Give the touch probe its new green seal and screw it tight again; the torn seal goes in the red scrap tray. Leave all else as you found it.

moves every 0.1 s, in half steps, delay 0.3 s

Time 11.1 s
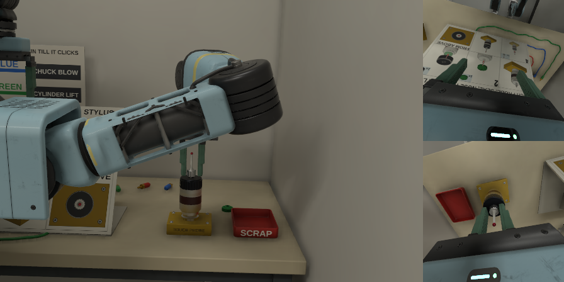C510 R489566494500600500402500518025e511511421 L388527489500600500400500500110e313492482

R497500501500612500500
R497500501502604501474
R500498500502566501500
hold
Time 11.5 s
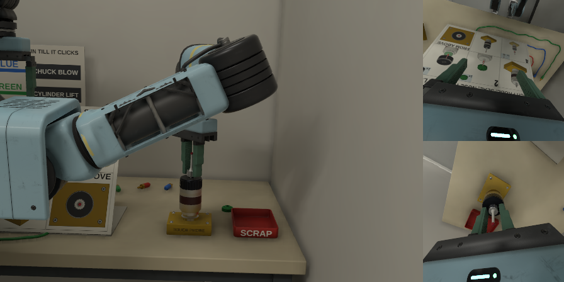C510 R489566494500600500450500586025e507502420 L388527489500600500400500500110e313492482

hold
R499498504500492500500
R499498504500452500500
R499498504500408500500
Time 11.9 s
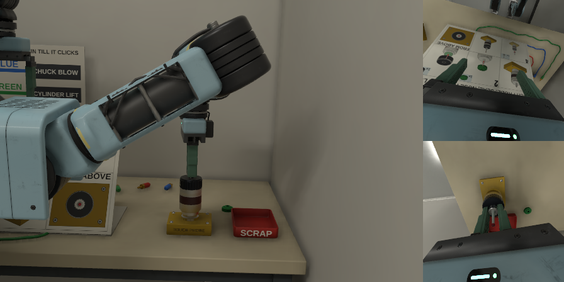C510 R489566494500600500488500599019e505499420 L388527489500600500400500500110e313492482

R499498502500388500500
R501498503500386500500
R501500503500386500500
R501500503500384500500
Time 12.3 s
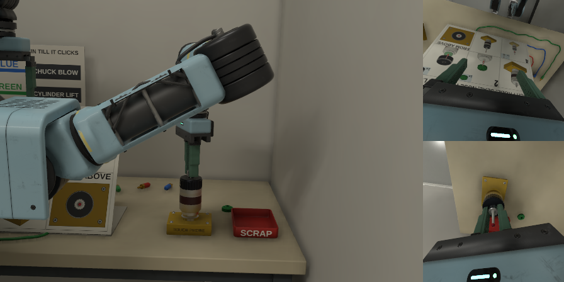C510 R489566494500600500446500584019e509506420 L388527489500600500400500500110e313492482

R502500501500384500500
R502500501500386500500
R502500501498386499500
R502500501498386499500
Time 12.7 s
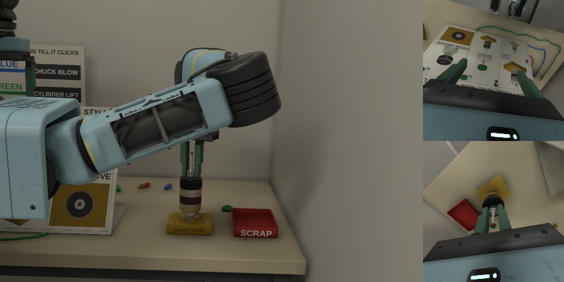C510 R488566494500600500401500513019e512514421 L387527489500600500400500500110e313492482

R504500501500386500500
R504500501500386500500
R504500500500386500500
R504500501500386500500
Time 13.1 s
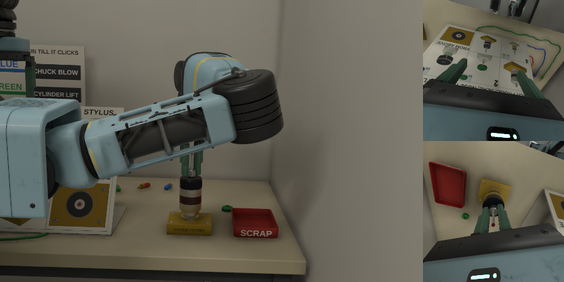C510 R488566494500600500425500434019e514520422 L387527489500600500400500500110e313492482

R504500501498386499500
R504500501501386498500
R506500502501386498500
R506500502500384500500
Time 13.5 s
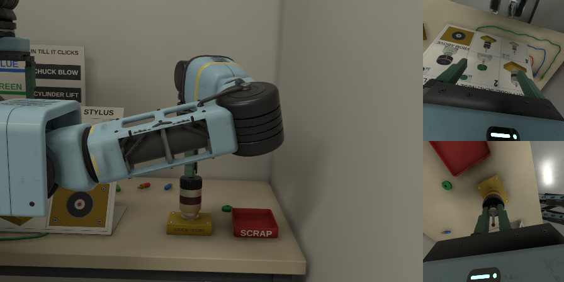C510 R488566494499600500500500400019e515523423 L387527489500600500400500500110e313492482

R506500502500384500500
R504500501501386498500
R503500503503386499500
R503500503500394500500
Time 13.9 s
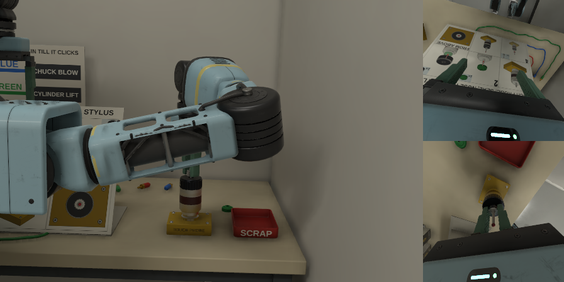C510 R488566494499600500583500444019e515525424 L387527489500600500400500500110e313492482

R503500503500434500500
R503500503502476501500
hold
hold
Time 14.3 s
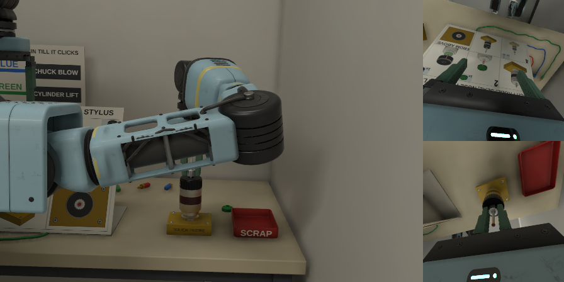C510 R488566494500600499600500508019e515526424 L387527489500600500400500500110e313492482

R503500503501500498510
R503500503501500498507
hold
hold
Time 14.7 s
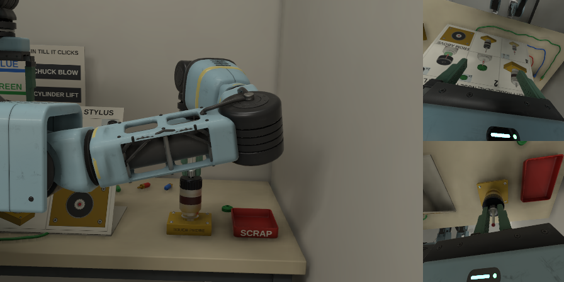C510 R488566494500600500599500512019e515526424 L387527489500600500400500500110e313492482

R500500500500508500500
R500500500500548500500
R500500500502590501500
R500500500502610501500
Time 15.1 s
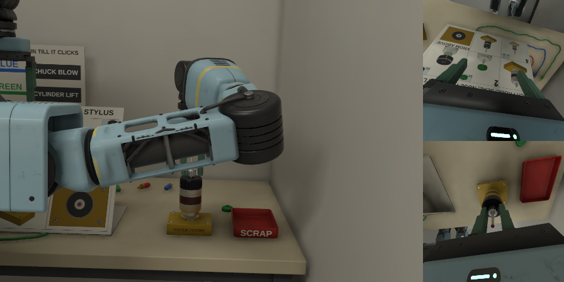C510 R489566495500600500599500512026e515526424 L388527489500600500400500500110e313492482

R501500498500614500500
R500500500500616500500
R498500499500616500500
R498500499500616500500
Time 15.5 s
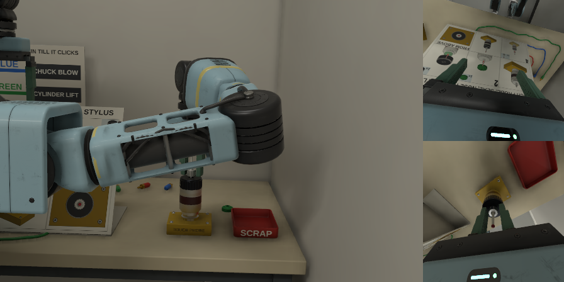C510 R489566495500600501585500448026e515525423 L388527489500600500400500500110e313492482

R500500500500616500500
R500500500500614500500
R500500500500614500500
R500498500500616500500
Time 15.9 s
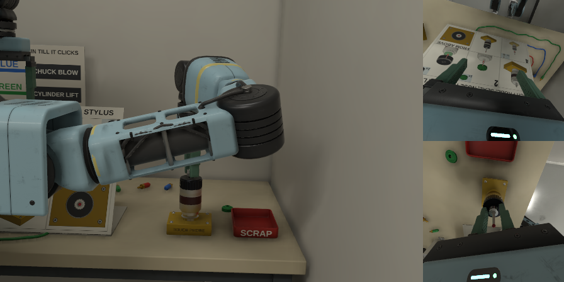C510 R489566494500600500514500401026e515522423 L388527489500600500400500500110e313492482

R500498500500616500500
R500500500500614500500
R500500500500614500500
R500500500500616500500
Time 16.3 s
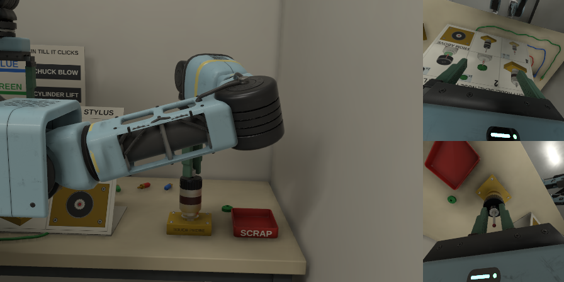C510 R489566494500600500425500433026e514518422 L388527489500600500400500500110e313492482

R500500500500616500500
R499500502503614499500
R499500502503614499500
R500498500500614500500
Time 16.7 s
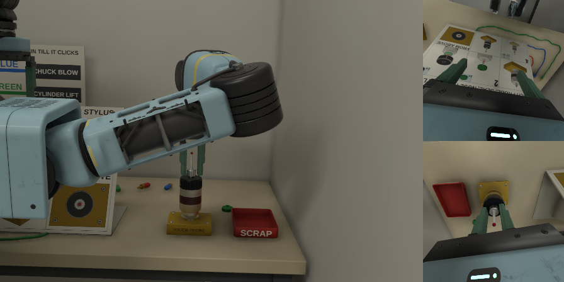C510 R489566494500600500401500514026e512513421 L388527489500600500400500500110e313492482

R500498500500614500500
R500500500502614501500
R497500501502616501500
R497500501502616501500e472452500
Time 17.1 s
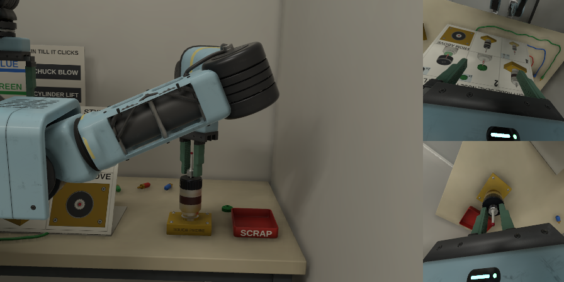C510 R489566494500600500438500579026e508505421 L388527489500600500400500500110e313492482

R500500500500606500474
R500500500500566500500
hold
hold
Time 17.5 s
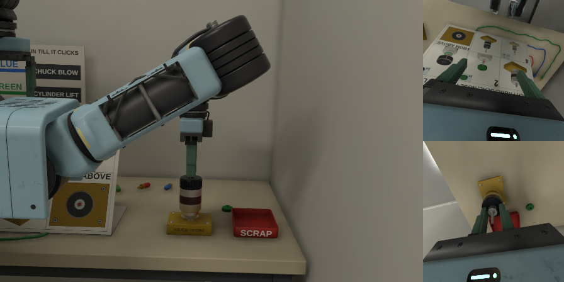C510 R489566494500600500520500598026e503495421 L388527489500600500400500500110e313492482

R501500503502492501500
R501500503502452501500
R501500503500408500500
R501500503500386500500
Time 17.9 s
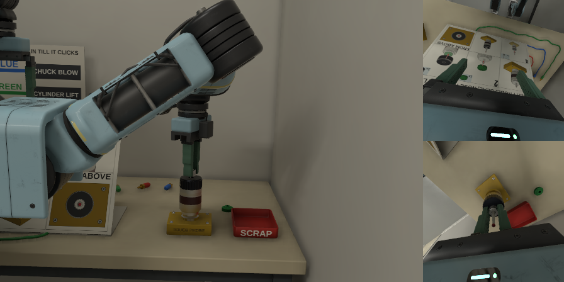C510 R489566494500600499538500592019e502495420 L388527489500600500400500500110e313492482

R501500503500382500500
R501500503500382500500
R501500503500382500500
R501500503500382500500e516536504
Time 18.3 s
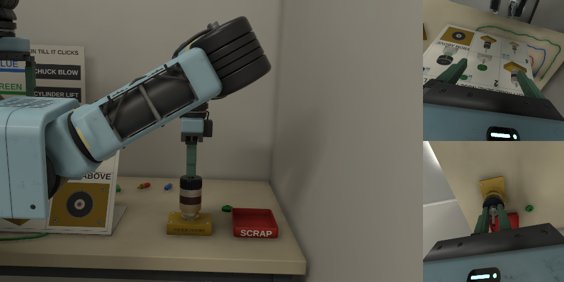C510 R488566494500600500473500596019e508504420 L387527489500600500400500500110e313492482

R501500503500382500500
R501500503500382500500
R501500503500382500500
R501500503500384500500
